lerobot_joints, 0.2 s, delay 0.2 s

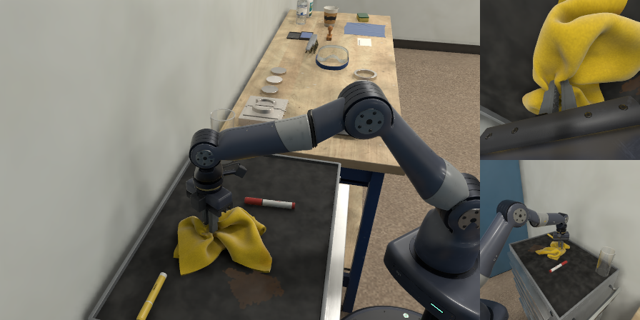R joints 31 53 49 1 79 -47, 571 -304 28, 1 1 -100, -27 96 1, 8. Torso joints 506. Camera 898 396 756, -42 -71 -57, -86 51 0
{"j1.pos": 31.1, "j2.pos": 52.5, "j3.pos": 48.7, "j4.pos": 0.9, "j5.pos": 78.8, "j6.pos": -47.2, "grip.pos": 7, "t1.pos": 506.1}

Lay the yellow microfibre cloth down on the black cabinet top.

{"j1.pos": 35.0, "j2.pos": 58.7, "j3.pos": 37.7, "j4.pos": 0.5, "j5.pos": 83.5, "j6.pos": -50.9, "grip.pos": 4, "t1.pos": 505.8}
